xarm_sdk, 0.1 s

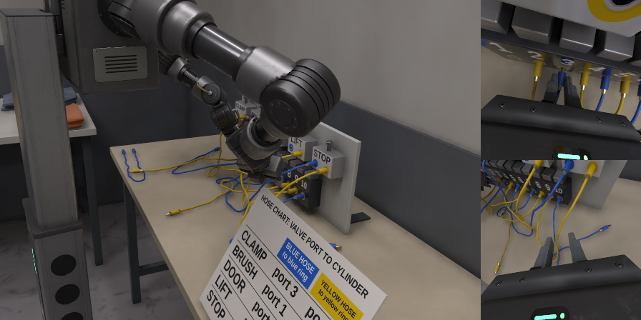R 399 -265 194, 61 35 -71, 50 -87 0, 30. L 597 150 70, 54 -6 -84, -11 -99 0, 13. Base. Camera -240 -1161 687, 48 79 -37, 86 -51 3
right.set_servo_cartesian([399.0, -265.4, 194.3, 179.9, -44.9, 29.9])
right.set_gripper_position(229)
left.set_servo_cartesian([596.6, 149.8, 70.0, 179.9, -32.7, -6.3])
left.set_gripper_position(104)
base.move(0.0, 0.0, 0.0)

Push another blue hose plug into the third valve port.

right.set_servo_cartesian([399.9, -265.4, 193.9, 180.0, -44.8, 29.9])
left.set_servo_cartesian([606.0, 149.1, 70.8, 179.8, -33.1, -6.1])
left.set_gripper_position(0)
